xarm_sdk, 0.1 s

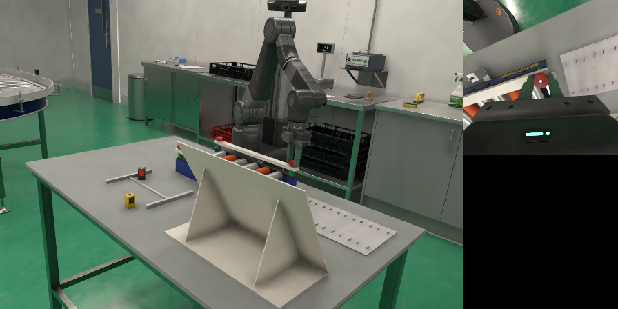R 296 445 116, 0 0 -100, 27 96 0, 29. Base. Camera 1420 1218 569, -68 -66 -31, -71 71 6
arm.set_servo_cartesian([295.5, 444.5, 115.9, -179.9, 0.0, 164.6])
arm.set_gripper_position(223)
base.move(0.0, 0.0, 0.0)

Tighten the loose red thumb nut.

arm.set_servo_cartesian([295.7, 445.5, 116.2, -179.8, 0.0, 137.1])
arm.set_gripper_position(176)
